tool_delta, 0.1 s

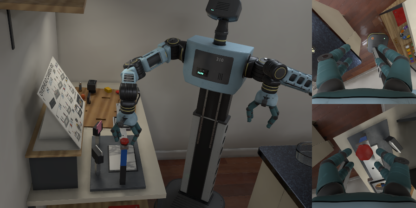R -63 724 1057, 0 100 -1, -97 0 23, 53, tips 19 -35 131, 19 34 131, -19 34 131, -19 -34 131. L 479 579 1046, 0 100 0, -89 0 46, 60, tips 19 38 131, 19 -38 131, -19 -37 131, -19 38 131. Base. Camera 978, 4 46 89, 100 -9 0

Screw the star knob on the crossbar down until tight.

R502509500500500442499t500500500i500500500m500499500r500501500 L500500500500500500501t500500500i500501500m500500500r500500500 B500500500
